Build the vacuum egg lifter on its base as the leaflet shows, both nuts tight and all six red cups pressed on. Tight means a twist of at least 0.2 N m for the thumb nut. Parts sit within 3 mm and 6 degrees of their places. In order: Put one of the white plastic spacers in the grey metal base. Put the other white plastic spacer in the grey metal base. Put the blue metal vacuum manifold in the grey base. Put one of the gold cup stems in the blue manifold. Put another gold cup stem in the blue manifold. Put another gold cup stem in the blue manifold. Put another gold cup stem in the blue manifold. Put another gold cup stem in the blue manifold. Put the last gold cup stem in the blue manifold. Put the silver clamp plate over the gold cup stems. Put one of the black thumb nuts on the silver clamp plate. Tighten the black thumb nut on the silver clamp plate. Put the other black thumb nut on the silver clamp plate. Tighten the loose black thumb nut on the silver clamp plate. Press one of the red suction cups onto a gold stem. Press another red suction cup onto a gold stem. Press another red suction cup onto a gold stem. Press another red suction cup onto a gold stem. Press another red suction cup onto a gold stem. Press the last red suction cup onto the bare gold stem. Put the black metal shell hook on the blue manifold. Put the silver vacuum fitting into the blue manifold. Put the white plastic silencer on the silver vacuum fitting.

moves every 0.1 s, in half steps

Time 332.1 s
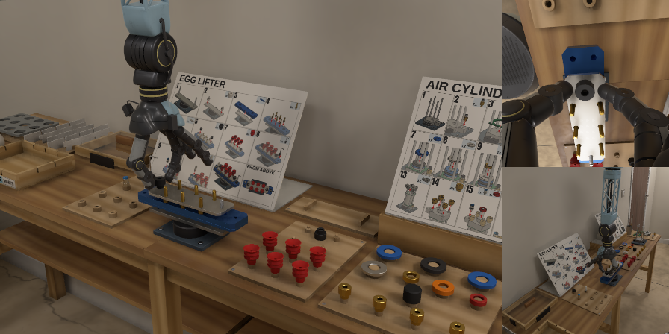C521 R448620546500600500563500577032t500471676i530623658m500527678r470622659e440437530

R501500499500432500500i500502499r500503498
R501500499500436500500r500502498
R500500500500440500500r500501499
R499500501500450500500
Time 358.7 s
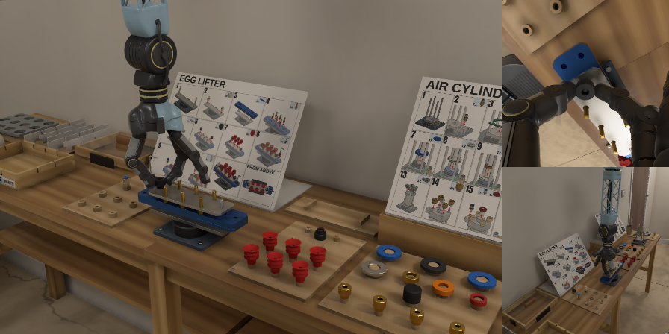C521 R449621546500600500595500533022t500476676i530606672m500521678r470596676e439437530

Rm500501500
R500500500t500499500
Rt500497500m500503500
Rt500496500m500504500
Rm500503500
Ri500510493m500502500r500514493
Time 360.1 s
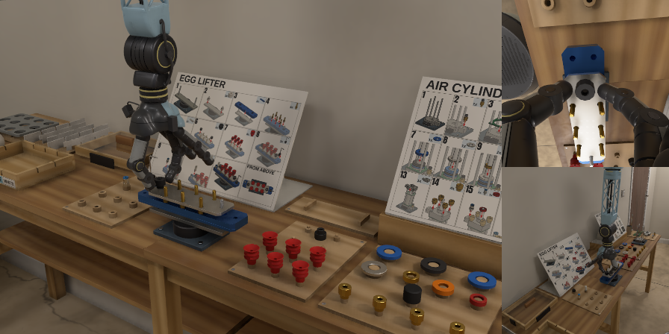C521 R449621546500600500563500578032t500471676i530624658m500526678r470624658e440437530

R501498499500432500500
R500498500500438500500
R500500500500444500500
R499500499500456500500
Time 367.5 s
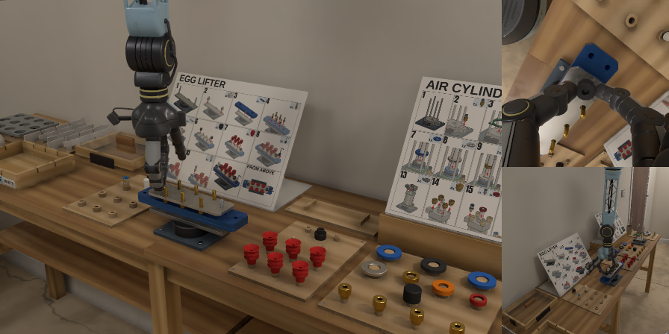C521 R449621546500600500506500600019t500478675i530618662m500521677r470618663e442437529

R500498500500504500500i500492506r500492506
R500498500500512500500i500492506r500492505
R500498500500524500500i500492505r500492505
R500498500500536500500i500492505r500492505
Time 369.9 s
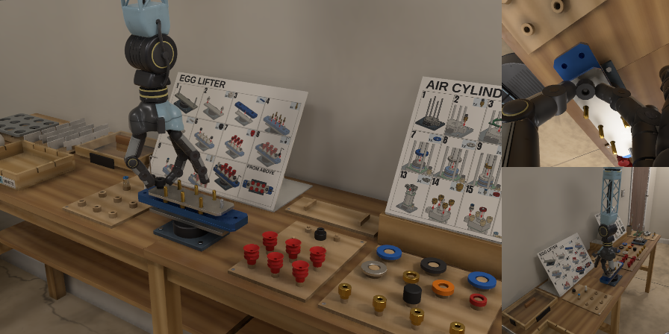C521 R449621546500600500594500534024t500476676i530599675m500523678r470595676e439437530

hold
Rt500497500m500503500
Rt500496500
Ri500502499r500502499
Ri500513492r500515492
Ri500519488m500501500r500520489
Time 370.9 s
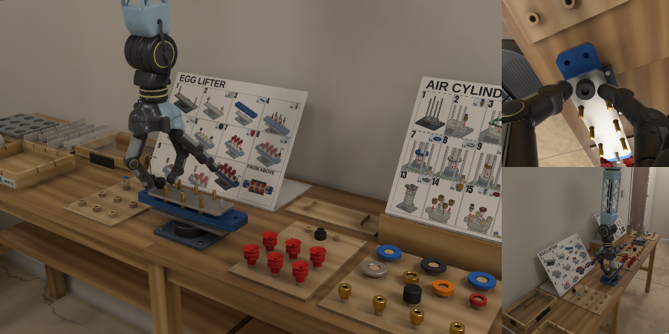C521 R449621546500600500584500554032t500471676i530622659m500526678r470622659e439437530

R501500499500436500500r500503497
R501500499500432500500i500501499r500502498
R500500500500432500500
R500500500500434500500
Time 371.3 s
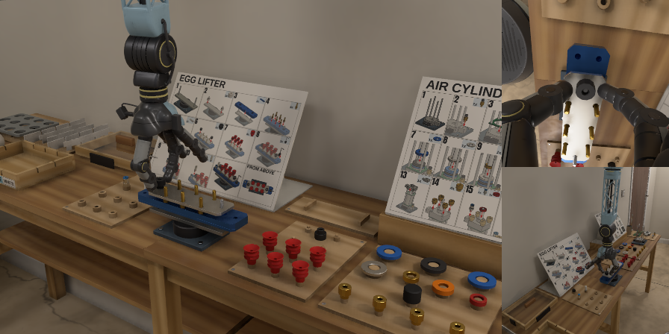C521 R449621546500600500547500588032t500471676i530624658m500526678r470624657e441437530

R500500500500438500500i500501499
R500500500500444500500
R500500500500456500500
R500500500500470500500
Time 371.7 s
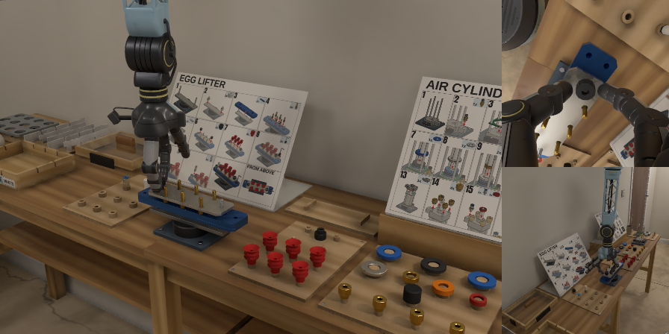C521 R449621546500600500511500599032t500471676i530624657m500526678r470624657e442437529

R500500500500484500500
hold
hold
Rt500502500m500499500
Rt500505500m500495500
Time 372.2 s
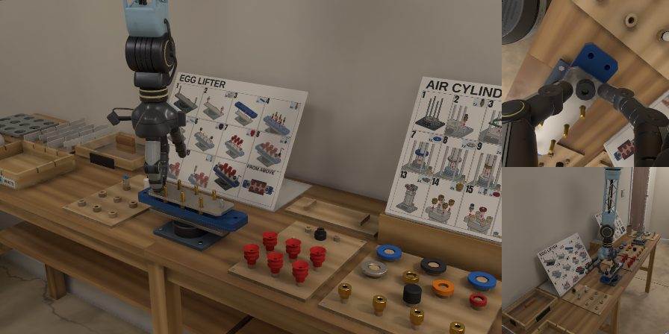C521 R449621546500600500507500600030t500472676i530625657m500526678r470624657e442437529

hold
Rt500505500m500495500
Rt500505500m500495500
Rt500501500m500499500
Rt500504498i500497502m500493497r500498502
Rt500508497i500493506m500486495r500493506
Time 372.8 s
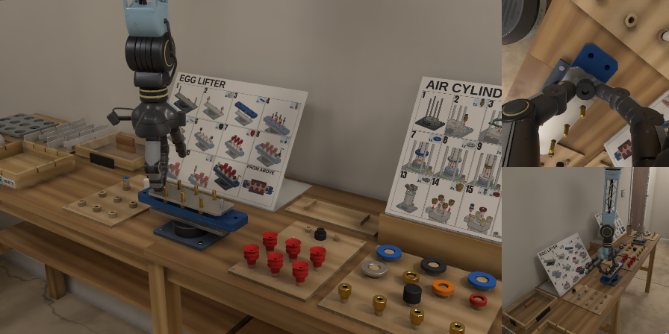C521 R449621546500600500507500600022t500476676i530624658m500521678r470624657e442437529

R499500499500502500500t500511496i500492506m500483493
R499498499500508500500i500492506r500492506
R499498499500518500500t500511496i500492506m500483494r500492506
R499498499500530500500i500492505r500492506
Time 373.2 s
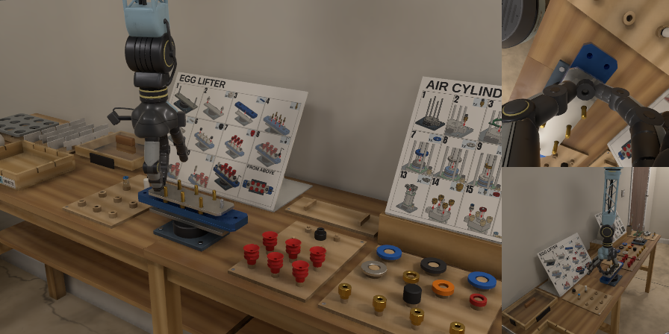C521 R449621546500600500513500599019t500478675i530614665m500520678r470615665e442437529

R499498499500540500500i500492505r500492505
R499498499500546500500i500492505r500492505
R500498500500548500500i500492505r500492505
R500498500500550500500i500492504r500492505
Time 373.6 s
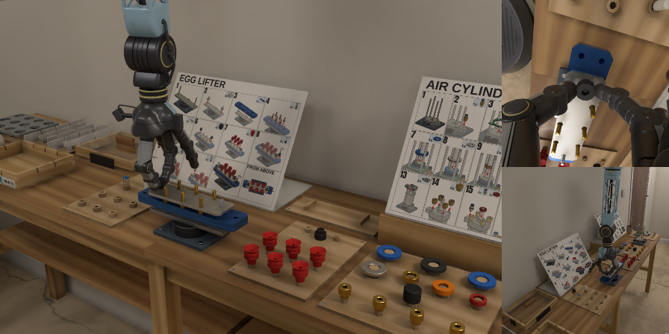C521 R449621546500600500545500590019t500478675i530604672m500520678r470605671e441437530

R500498500500550500500i500491504r500492504
R500498500500550500500
R500498500500550500500
R500498500500548500500i500498501r500497501
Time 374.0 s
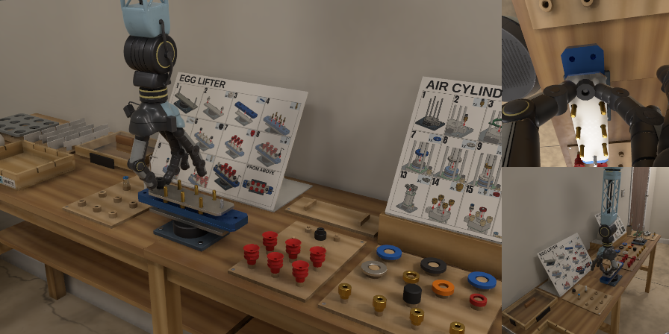C521 R449621546500600500574500567019t500478675i530596675m500520678r470597675e440437530

R500498500500546500500
R500498500500540500500
R500498500500534500500
R500498500500526500500
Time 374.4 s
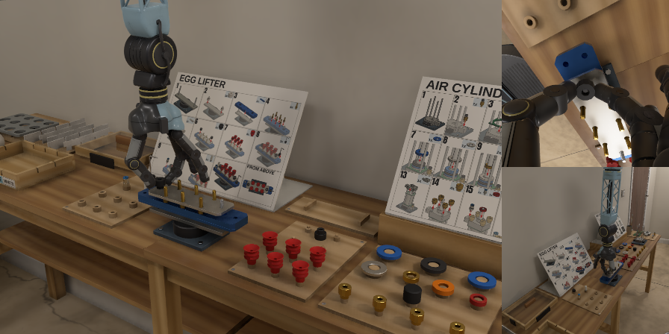C521 R449621546500600500591500541019t500478675i530594676m500520678r470595676e439437531

R500498500500518500500
R500498500500510500500
hold
hold
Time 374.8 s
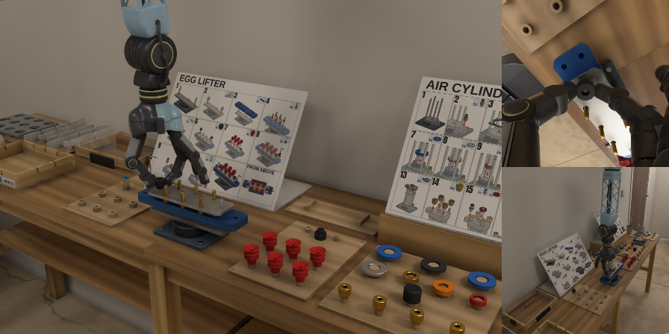C521 R449621546500600500594500533020t500477675i530594676m500520678r470595676e438437531

Rt500505498m500491497
Rt500501500m500499500
Rt500499500m500501500
hold
Rt500499500m500501500
Ri500502499m500501500r500502499
Rt500496500m500504500
Rt500495499
Rt500497500i500506497r500506497
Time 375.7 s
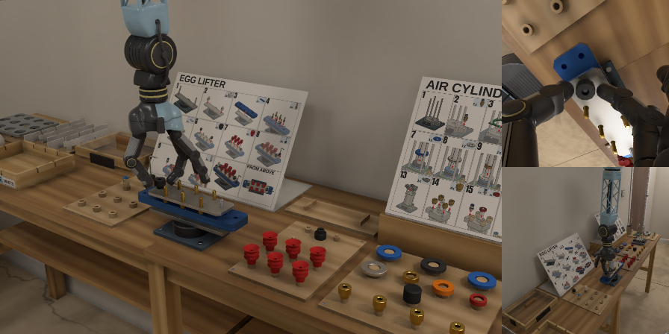C521 R449621546500600500594500533030t500472676i530596675m500525678r470596675e438437531

Ri500517491r500517491
R499500499500494500500i500519489m500501500r500520488
R500500500500484500500i500515491r500518488
R500500500500468500500i500512491r500512491
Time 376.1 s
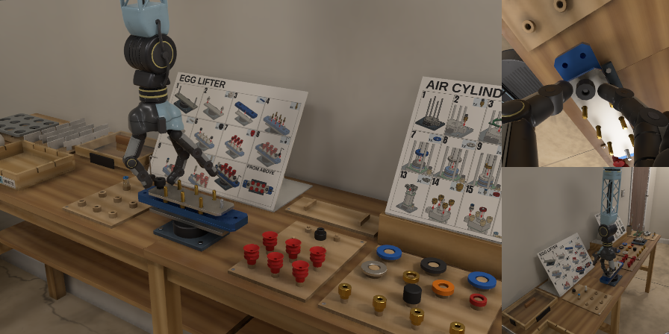C521 R449621546500600500591500541032t500472676i530617664m500526678r470618662e438437531

R501500499500450500500i500509493r500508494
R501500499500438500500t500499500i500506495
R500498500501434501500r500502498
R499500499501432501500
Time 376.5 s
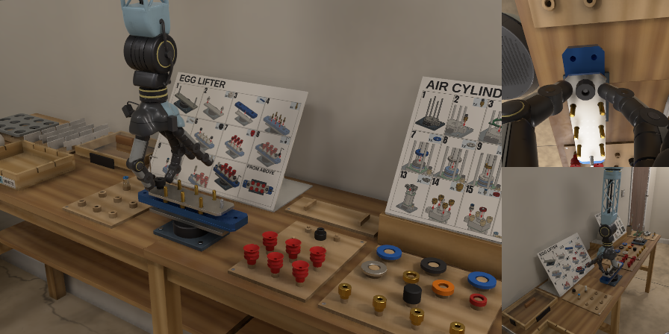C521 R448621546500600500564500577032t500471676i530624658m500527678r470623659e440437530

R501500499500432500500i500501499
R501500499500436500500r500503497
R500500500500440500500
R500500500500450500500
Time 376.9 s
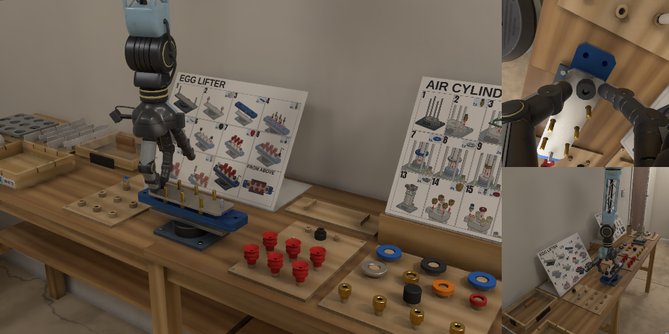C521 R449621546500600500521500598033t500471676i530624657m500527678r470622659e442437529

R500500500500462500500
R500498500500476500500
hold
hold
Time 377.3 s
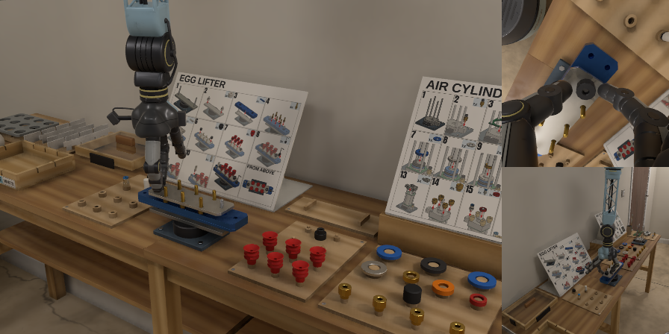C521 R449620546500600501507500600033t500471676i530625657m500527678r470622659e443437529

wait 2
Rt500502500m500498500r500503497
Rt500505500m500494500
hold
Rt500505500m500494500r500503497
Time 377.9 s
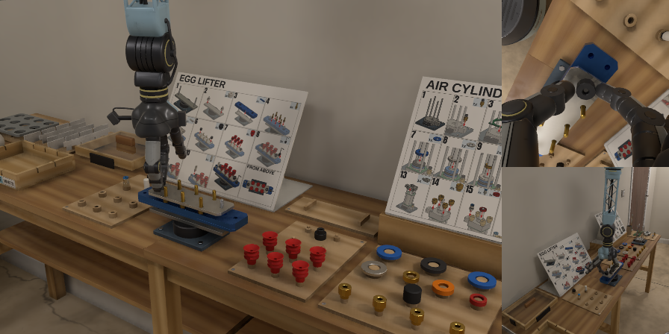C521 R449620546500600501507499600025t500475676i530625657m500523679r470622660e443437529

Rt500505500m500500499
Rt500505500
Rt500502499i500499501m500493498r500503497
Rt500505498i500494505m500485496r500500499
Rt500509496i500493506m500479493r500496503
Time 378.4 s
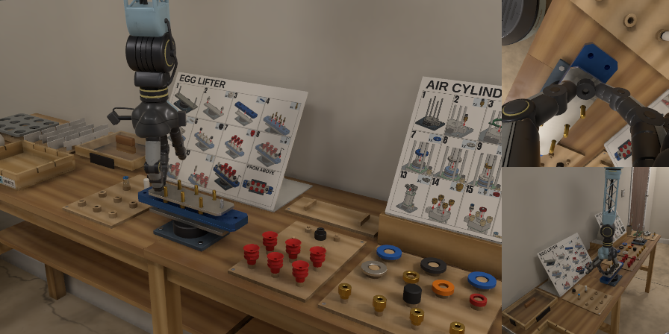C521 R449621546500600501507499600021t500477676i530621660m500521678r470618663e443437529

Rt500511496i500492506r500494505
Ri500492506r500495504
R501500499500508500500i500492506r500496503
R501500499500520500500i500492505
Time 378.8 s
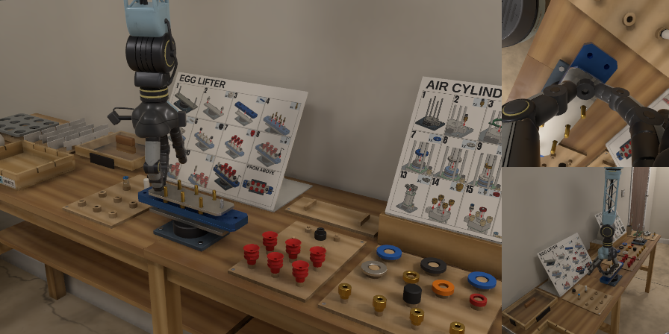C521 R449621546500600501509499600020t500478676i530613666m500521678r470612668e443437529

R500500497500532500500i500492505r500497502
R500500497500540500500i500492505
R500500497500546500500i500492505
R500498500500548500500i500492504r500499501
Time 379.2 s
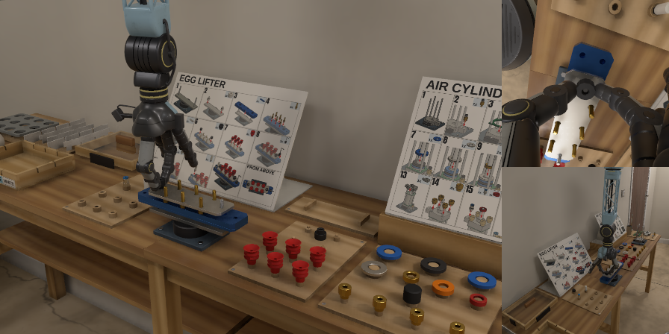C521 R449621546500600501541499591020t500478676i530602673m500521678r470608670e442437529

R500498500499550501500
R501500499499550501500
R501500499500550500500i500497501
R500500500500550500500
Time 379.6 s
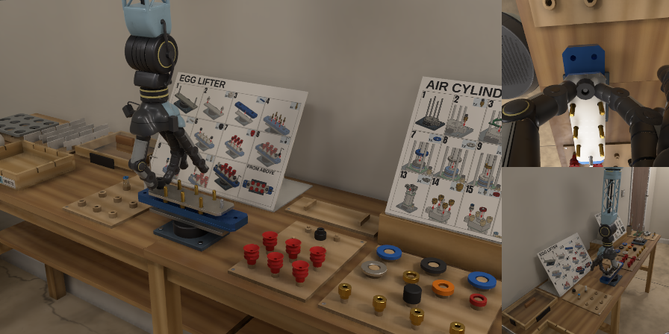C521 R449621546500600500571500570020t500478676i530596676m500521678r470606672e441437529

R500500500500548500500
R501498499500546500500
R500498500500540500500
R500500500500534500500
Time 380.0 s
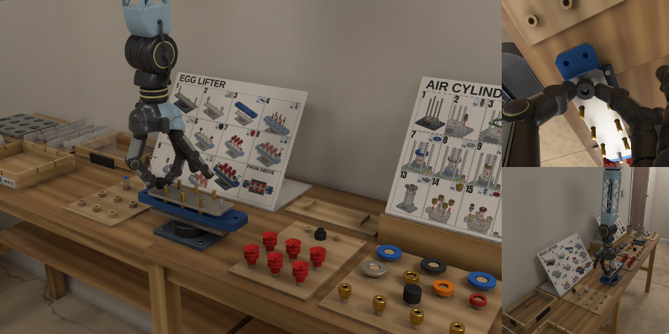C521 R449621546500600500590500544020t500477676i530595676m500520678r470606672e440437530

R500498500500526500500
R500498500500520500500
hold
hold
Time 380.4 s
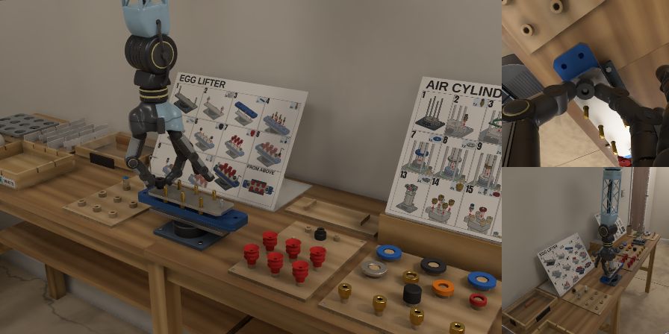C521 R449621546500600500594500533020t500477676i530595676m500520678r470606672e439437530

R501498499500500500500t500508497m500486495
Rt500503499m500495499r500501500
Rt500499500m500501500
hold
R500500500m500501500r500500501
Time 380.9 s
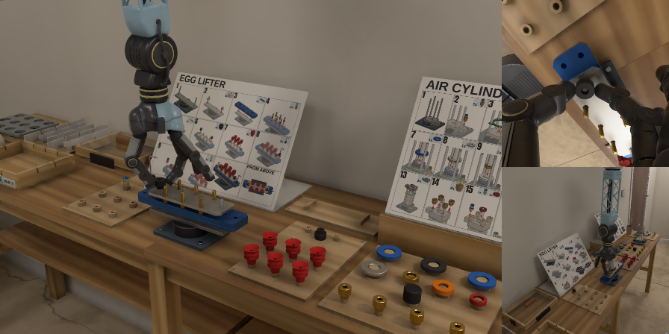C521 R449620546500600500594500533023t500475676i530595676m500522678r470606671e439437530

Rt500499500r500500501
Rt500497500m500503500r500499501
Rt500495500i500510495m500505500r500507495
Ri500519489r500511492
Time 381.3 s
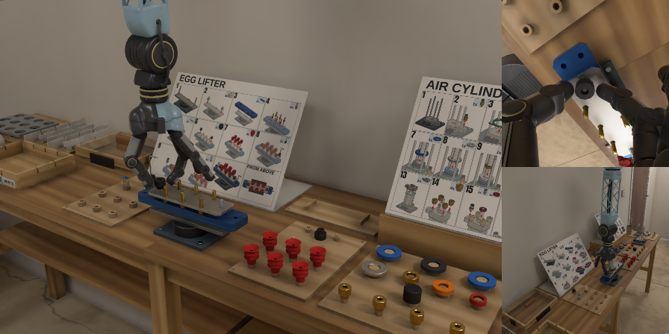C521 R449620546500600500594500533030t500472676i530601673m500525678r470609670e439437530

Rt500498500i500520488r500514489
R499500499500498500500i500517488r500511491
R499500499500488500500i500511492r500509493
R500500500500476500500i500507494
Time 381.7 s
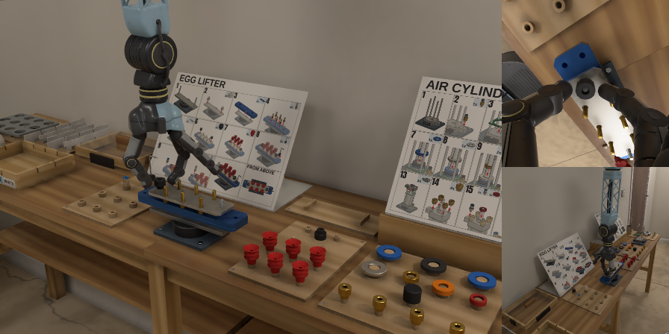C521 R449621546500600500592500539033t500471676i530621660m500527678r470623659e439437530

R500500500500460500500i500504497r500503497
R500500500500444500500r500501499
R500500500500436500500i500501499
R500500500500432500500
